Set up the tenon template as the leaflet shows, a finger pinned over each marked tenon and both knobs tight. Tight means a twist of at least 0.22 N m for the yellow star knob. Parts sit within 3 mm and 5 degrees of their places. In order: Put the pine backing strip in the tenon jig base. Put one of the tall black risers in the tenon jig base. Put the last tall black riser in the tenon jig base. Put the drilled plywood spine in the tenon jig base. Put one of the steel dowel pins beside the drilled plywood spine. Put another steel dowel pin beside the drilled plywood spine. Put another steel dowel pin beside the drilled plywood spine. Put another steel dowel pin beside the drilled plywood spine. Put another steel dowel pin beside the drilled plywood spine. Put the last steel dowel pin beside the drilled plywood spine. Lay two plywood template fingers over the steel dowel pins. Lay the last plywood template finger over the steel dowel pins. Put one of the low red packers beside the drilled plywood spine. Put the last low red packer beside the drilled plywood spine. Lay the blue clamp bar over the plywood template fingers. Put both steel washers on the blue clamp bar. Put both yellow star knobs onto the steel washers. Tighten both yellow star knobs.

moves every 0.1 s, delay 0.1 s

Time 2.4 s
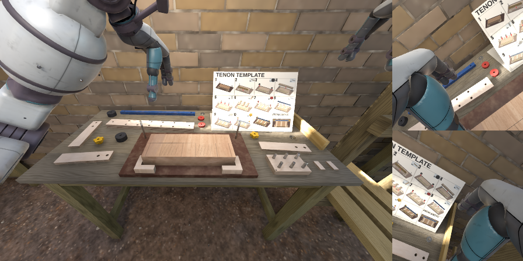C536 R612513348500600500516500599119t521487652i530630654m506630655e645472214 L470535356500600500484500401119t521514652i530370654m506370654e377552317

hold
R500500500500501500500m500499500 L499500500
R500501501500502500500 L497500501e492494496
R501502502500504500500m501500500 L492500502500501500500i500501500m500501500e484489491
R502503502500506500500t500506501i500496501m500498500 L487499503i500501500e478485486
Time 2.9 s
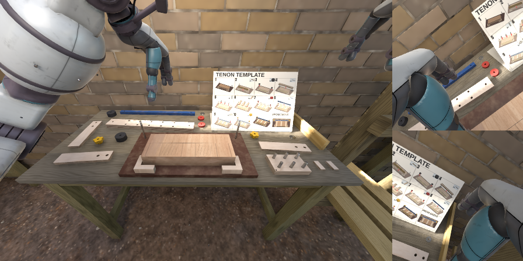C536 R612513348500600500519500598119t521486652i530630654m506630654e645471214 L469535356500600500483500401119t521514652i530371654m506370654e374549316

R503504502500509501500t500501500i500499500 L482500504500501500500t500498501i500501500e473484481
R503506503501512501500t500503501i500496501m500495500 L478500505500502499500t501500500i500501501e470484477
R505510505501514501500t500504500i500495500m500495500 L474502505500503499500t500499500e466484472
R506512506501516501500t500508501i500493501m500495500 L471502507500503499500t500499501i500502501e466485469
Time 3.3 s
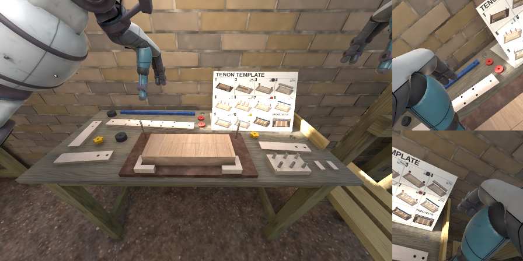C536 R614515350498600501535500594114t521491653i530624655m506625654e643469215 L460535358500600500481500402119t522513652i530372654m506371654e362543307

R507512507500517500500t500509500i500492500m500493500 L469503507500503499500t499496501i500502501m500504500e470492470
R507514508500517500500t500505500i500496500 L469504506500503499500t500495502i500504501m500501500
R507517509500517500500t500504500i500494500m500493500 L469506507500503500500t500490503i500507502m500503501
R509517510501517500500t500505500m500495500 L469505508500503500500t500498500i500501500m500502500
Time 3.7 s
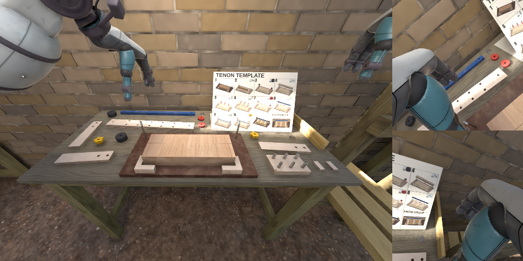C536 R617522353497600502556500583097t522499653i530617655m506618654e639464219 L448537361500600500476500403112t521508654i530377656m506373655e352542296

R510518510501516500500t500505500i500493500m500493500 L469506508500503500500t500499500i500501499m500505500
R510520510501516501500t500505500i500496500 L469507507501503500500t500501499
R509522511501517501500t500506500i500494500m500493500e492498520 L470509507500504500500i500502499m500505500
R509523512501517500500e498506523 L470510508500504500500
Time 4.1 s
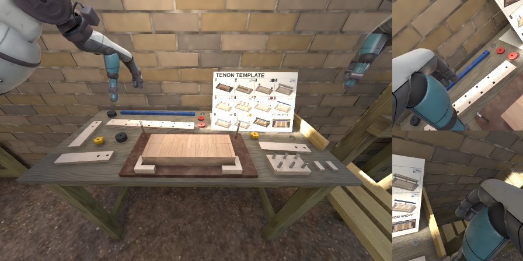C536 R621530357496600504574500567084t522505653i530610655m506611654e635461226 L435540365500600500471500404107t522506654i530379655m506378655e344544287

R510525512501517500500t500507500i500494500m500493500e499508524 L471512508500504500500i500504500m500504500
R512526513501517500500t500504500e498508525 L473513508500504500500t500499499m500503500
R512527513501517500500t500506500i500494500m500495500e497509526 L473515507500504500500t500497500i500504500m500504500
R511526513501516500500m500495500e501516527 L474516507500505500500t500496500i500503500m500504500
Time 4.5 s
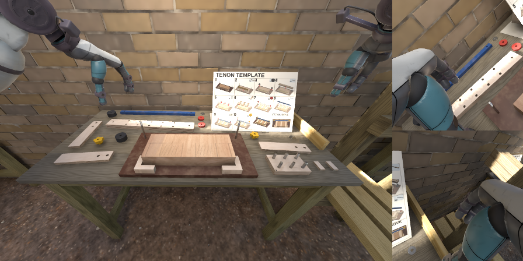C536 R626541362497600506589500546071t522512653i530604655m506604654e634465236 L423545368500600500466500406100t522504653i530383655m506382655e338545277

R512528514501516500500t500504500i500496500m500495500e501518528 L475517507500505500500t500495500i500505500m500505500
R514531515501516500500t500504500i500495500m500495500e500518529 L477519507500505499500m500504500
R514534515501516500500t500504500i500495500m500495500e499518530 L481522507501505499500t500496500i500505500m500505500
R514535515501515500500t500504500i500495500m500495500e503525528 L484526506501505500500t500496500
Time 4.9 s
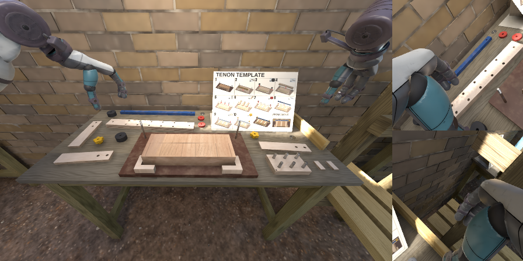C536 R631553368498600508597500525060t522517653i530598655m506597655e635473248 L414553371500600500459500409090t522498653i530388655m506388655e334545269

R513534515501513500500t500504500i500495500m500495500e502526527 L488528505500505500500t500496500i500504500m500504500
R513533515501512500500t500504500i500496500e498520526 L491528504500504500500t500496500
R510528515501510500500t500504500i500497500m500498500e496517524 L493526503500503500500t500496500i500502500m500502500
R507523513501508499500t500504500i500498500m500498500e500521520 L494522501500502500500i500502500
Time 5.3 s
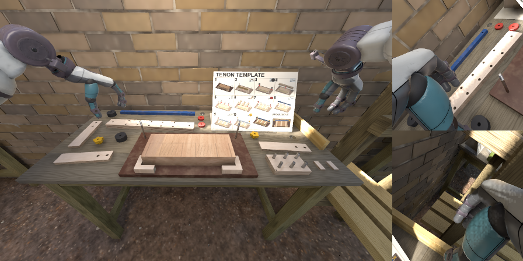C536 R636566375499600509600501507051t522521653i530593655m506593654e635482258 L410564373500600500453500412081t522494653i530392655m506392655e331545264

R507520510501507499500i500496499e502521516 L496518501500502500500t500491500i500507500m500504499
R507516508501505500500t500508499i500493499m500496499 L498514502t500498500i500501500m500502500
R506512506500503500500t499500500i501500500m499500500 L499510501500501500500t500495500i500503500m500502500
R503507504500502500500t499500500i500503500 L499507500t500502500i500497500m500499500
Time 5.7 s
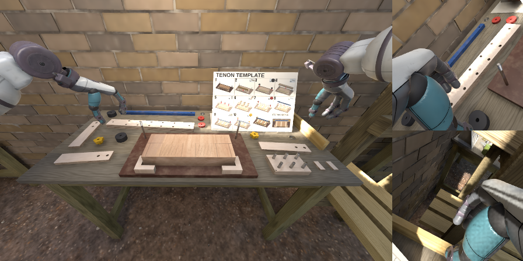C536 R639573378500600510600500500041t522527653i530587654m506590654e635488264 L409571373500600500451500413073t522489653i530395655m506394654e331546262

R501503502
Rt500499500m500501500 L499502500i500498500
L500500500
hold
Ri500501500
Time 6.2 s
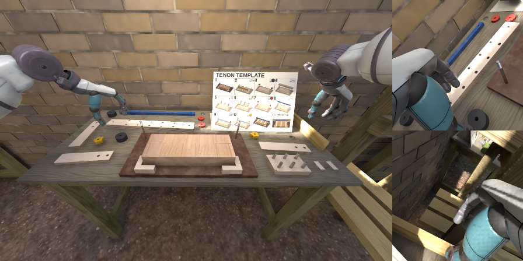C536 R639574379500600510600500499047t521525653i530592654m505592654e634489265 L408572373500600500451500413076t522490653i530394655m506393654e331546262

R500501501i500499500m500499500
R500503501i500501500m501500500
R501508501
R501514502500501500500t501504500i500498500m500499500
R502520504t500501500i500499500
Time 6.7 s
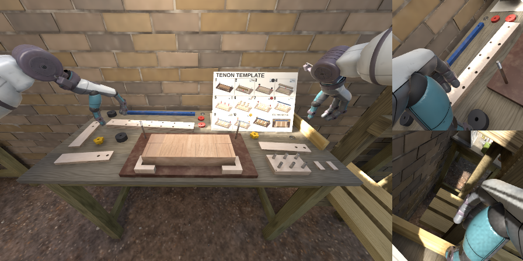C536 R640576379500600510600500499047t521525653i530592654m506591654e634490266 L408572373500600500451500413076t522490653i530394655m506393654e331546262

R501524505t500503500i500496500m500496500
R500524505t500503500i500496500m500496500e501515508
R499523505e505521506
R500520503i500499500m500499500e506520504
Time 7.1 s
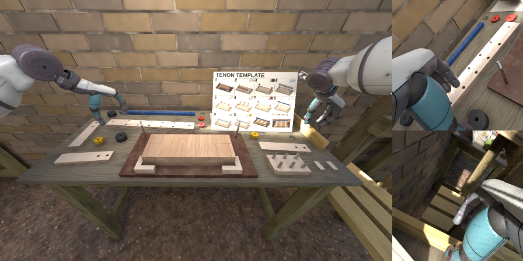C536 R640585381500600510600500498039t521528653i530588654m506587654e635496269 L408571373500600500451500413076t522490653i530394655m506393654e331546262

R501516502t500508498i500496499m500497499e503513504
R500511501t500501500i500499500m500499500
R500507501t500501500
Rt500505500i500497500m500498500
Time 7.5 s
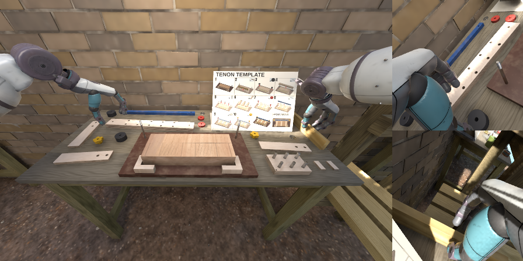C536 R640591382500600510600500498032t522533652i530585654m506585654e635499271 L408571373500600500451500413076t522490653i530394655m506393654e331546262

R500502500t500498500i500502500m500501500
Rt500504500i500498500m500499500
Rt500499501i500500501
Rt500503501i500497501m500496501
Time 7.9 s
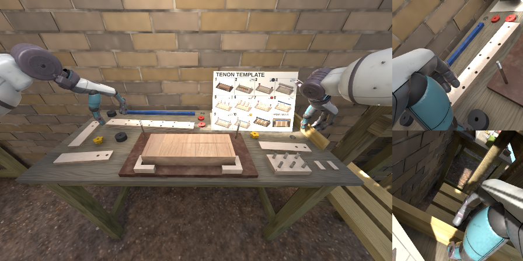C536 R640592382500600510600500498030t522534653i529584654m506585654e635500271 L408571373500600500451500413076t522490653i530394655m506393654e331546262

Rt500503500i500496500m500496500
Rt500505500i500494500m500495500
Rt500505500i500494500m500495500
Ri500495500m500495500
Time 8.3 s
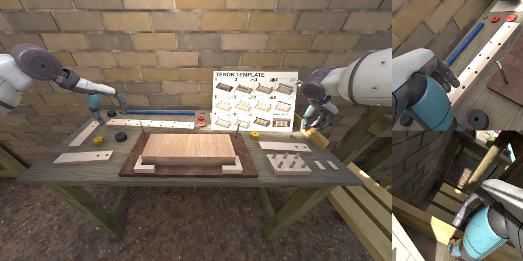C536 R640592382500600510600500498020t522539653i529579655m506579654e635500271 L408571373500600500451500413076t522490653i530394655m506393654e331546262

Rt500504500i500494500m500495500
Rt500505500i500494500m500495500
Rt500502500i500494500m500495500
Rt500503499i500497499m500499500
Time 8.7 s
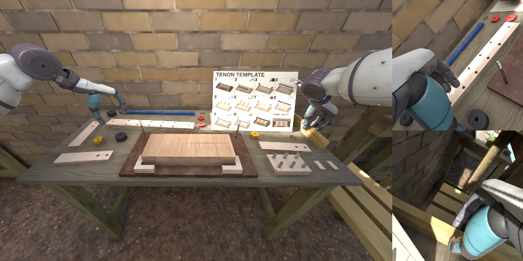C536 R640592382500600510600500498013t522541654i529574656m506574655e635499271 L408571373500600500451500413076t522490653i530394655m506393654e331546262

Rt501514496i500491497m500497498
Rt502524491i500486494m500494496
Rt503528489i500482493m500492496
hold
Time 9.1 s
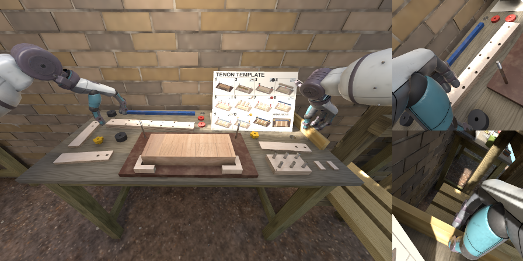C536 R640592382500600510600500498010t522543653i530573655m506574654e635500271 L408571373500600500451500413076t522490653i530394655m506393654e331546262

Ri499481493m501491497
hold
Rt502526490
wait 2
R500498500
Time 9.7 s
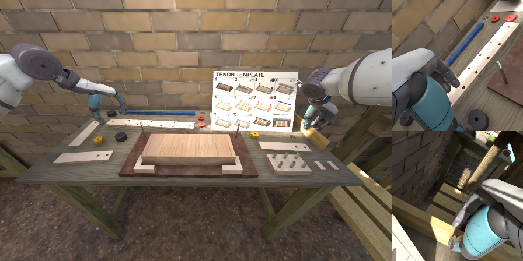C536 R640592382500600510600500498010t522543653i530573655m506574654e635499271 L408571373500600500451500413076t522490653i530394655m506393654e331546262

R500496500
R500490500
R500484499
R500478496500499499500
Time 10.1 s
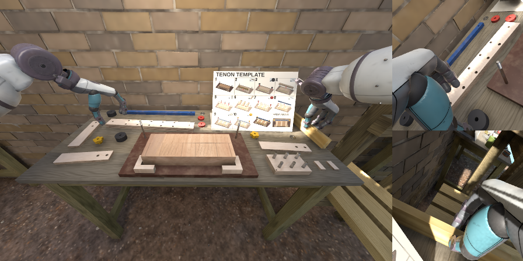C536 R640588382500600510600500498010t522543653i530573655m506574655e635498270 L408571373500600500451500413076t522490653i530394655m506393654e331546262

R499473491
R498472484500499500500
R496474477
R495479470500499500500
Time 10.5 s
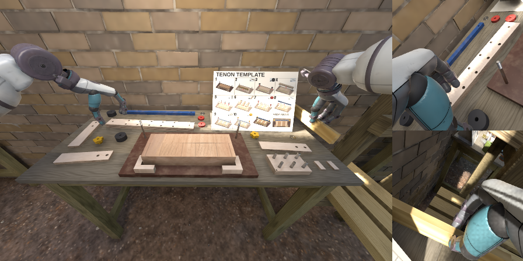C536 R639578376500600510600500499010t522543653i530573655m506574655e638493263 L408571373500600500451500413076t522490653i530394655m506393654e331546262

R494481468500498500500
R492482466
R491483466500498500500
R490484466500497500500e515498470
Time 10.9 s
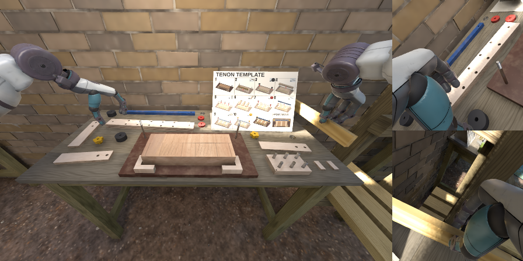C536 R636570362501599511600499502010t522543653i530573655m506574655e644489250 L408571373500600500451500413076t522490653i530394655m506393654e331546262

R488485467499496501500e514500471
R485487469499495501500e512500473
R481489471499493500500
R478489473499492500500
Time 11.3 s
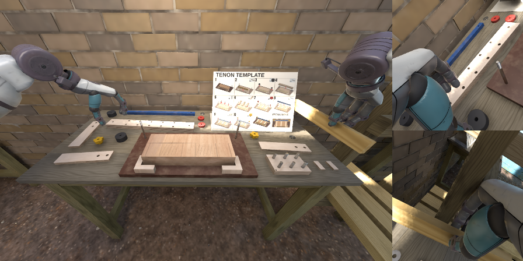C536 R630565349500599511600499509010t522543653i530573655m506573654e649489238 L408571373500600500451500413076t522490653i530394655m506393654e331546262

R475489474499491500500
R473490476500490501500
R471491478500489501500
R469493480499488501500
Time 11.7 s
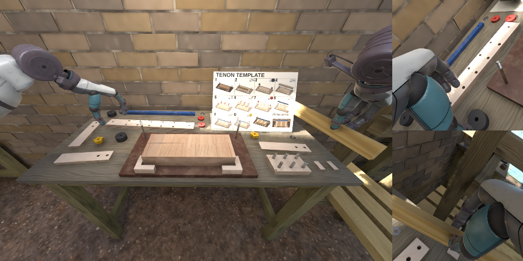C536 R619561339499599511597499523010t523543653i530573655m506573654e652489230 L408572373500600500451500413076t522490653i530394655m506393654e331546262

R467494482499487500500
R464495485500487501500
R463496489500487501500e500499499
R463497491499487501500e498497503
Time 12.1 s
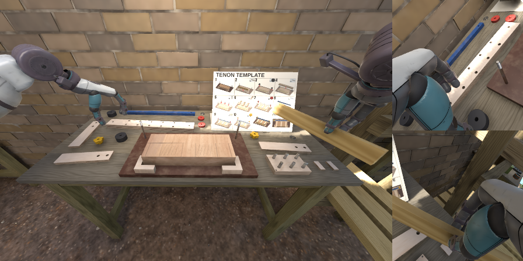C536 R604559333497599510591499540010t523543653i530573655m506573654e652488227 L408572373500600500451500413076t522490653i530394655m506393654e331546262

R463499492499487501500e496495504
R463499492500487501500e495494504
R462497494500486500500e495493506
R463496495500486500500
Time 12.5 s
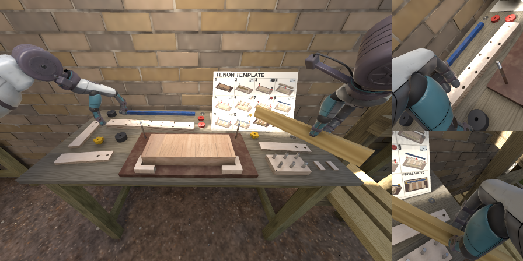C536 R588559330496600508582499557010t523543653i530573655m506573654e650485230 L408572373500600500451500413076t522490653i530394655m506393654e331546262

R464499495500487501500
R464499495500487501500
R464498495500487501500
R463497496500486501500
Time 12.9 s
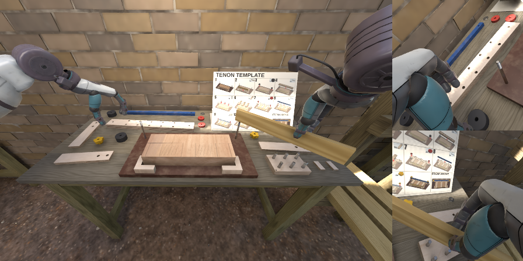C536 R573558328494600507570499572010t523543653i530573655m506573654e646481234 L408572373500600500451500413076t522490653i530394655m506393654e331546262

R462498497500487501500
R462499497500487501500e490494514
R462500498500487501500
R463500499500487501500
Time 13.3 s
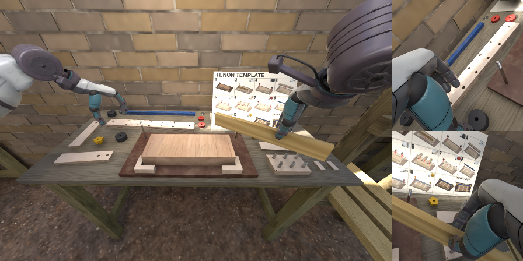C536 R557557326493600505555499583010t523543653i530573655m506573654e641476240 L408571373500600500451500413076t522490653i530394655m506393654e331546262

R463500499500487501500
R462501498500487501500
R462503498500487501500e487496519
R463505499500487501500e487498521
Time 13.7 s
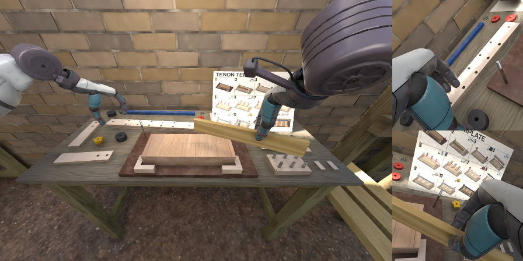C536 R542558326493600504539499592010t523543653i530573655m506573654e635472247 L408571373500600500451500413076t522490653i530394655m506393654e331546262

R464507499500488502500
R464507500500488502500
R463508500500488501500
R463509500500488501500e486507528
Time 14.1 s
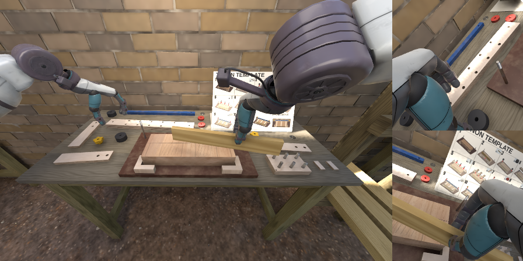C536 R526561326492600502522500598010t522543653i530573655m506573654e627470257 L408571373500600500451500413076t522490653i530394655m506393654e331546262

R464510500500489501500t501525491i499480492m500492496e491518532
R468512501500490501500e493525534
R469515502500492501500e491526534
R473516501500493501500e489520528
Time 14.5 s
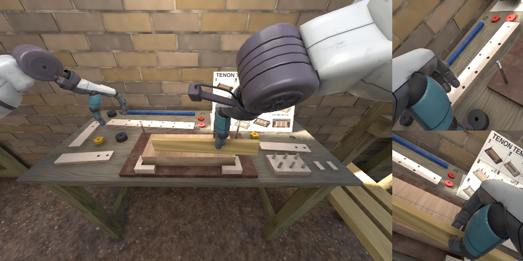C536 R512567326491600501508500600010t522543653i528573655m506573654e622478271 L408572373499600500451500413076t522490653i530394655m506393654e331546262

R479517500500495501500e492519523
R486514500501497501500e496520519
R491514500e499522516
R495511500500499501500e500516511
